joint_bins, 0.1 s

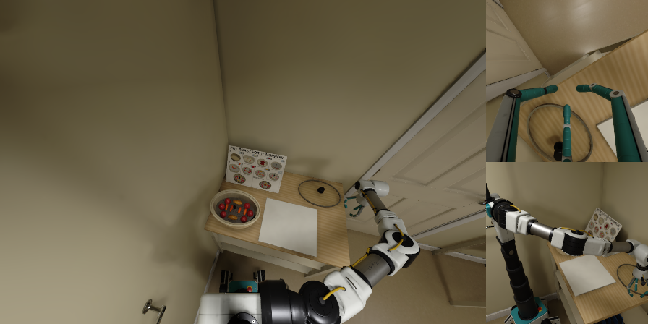R joints 74 68 -96 59 95 -69 -113, 497 -710 95, 0 0 -100, -23 97 0, 45, tips 0 -29 199, 25 14 199, -25 14 200. Torso joints 537. Base. Camera 49 -14 1195, 61 1 -79, 0 -100 -1

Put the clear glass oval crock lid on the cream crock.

128 128 128 127 129 128 127 66 128 128 128 128 128 128 128 128 128 128 125 125 131
